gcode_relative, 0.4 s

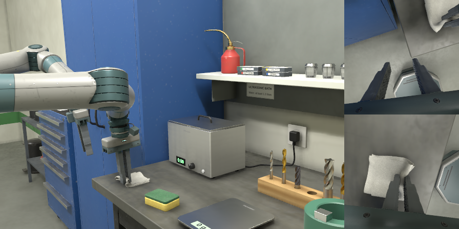R 627 -154 14, 6 0 -100, -100 -2 -6, 10. L 555 9 104, 14 -2 -99, -16 -99 0, 51. Camera 76 -1279 474, 55 81 -18, 82 -57 -4

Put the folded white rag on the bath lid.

T1 G91 G1 X9.4 Y-0.2 Z-0.6 A0.0 B0.0 C0.0 S5.4
T2 G91 G1 X0.1 Y0.0 Z0.0
